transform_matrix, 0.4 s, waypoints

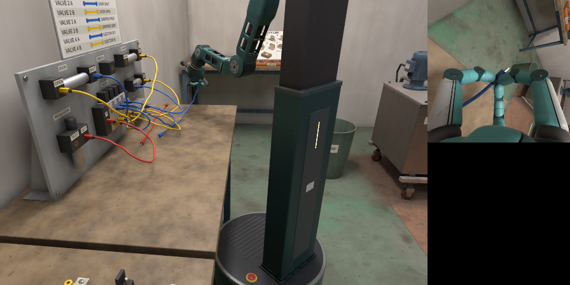R 602 -69 917, 43 -57 -70, -49 -80 35, 10, tips 0 -16 136, 8 4 132, -14 8 136. Base. Camera -690 864 1290, 71 -56 -42, -62 -78 -2
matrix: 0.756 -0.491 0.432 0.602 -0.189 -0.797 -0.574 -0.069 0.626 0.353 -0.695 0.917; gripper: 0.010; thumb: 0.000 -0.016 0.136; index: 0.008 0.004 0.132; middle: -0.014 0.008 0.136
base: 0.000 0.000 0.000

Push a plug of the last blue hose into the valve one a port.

matrix: 0.721 -0.566 0.400 0.549 -0.217 -0.732 -0.645 -0.138 0.658 0.379 -0.651 0.969; gripper: 0.000; thumb: 0.000 -0.008 0.131; index: 0.005 0.003 0.130; middle: -0.003 0.002 0.128
